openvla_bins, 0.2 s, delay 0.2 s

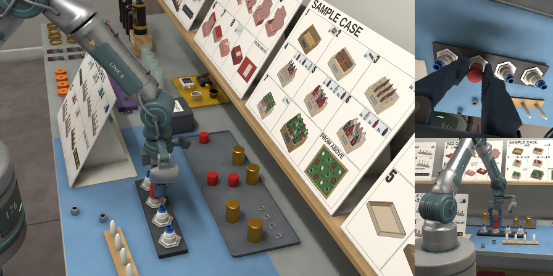R -123 139 1282, -3 83 55, 22 55 -81, 29. Base. Camera 881, 2 -84 -54

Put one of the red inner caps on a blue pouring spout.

128 128 128 128 128 128 125 128 128 128
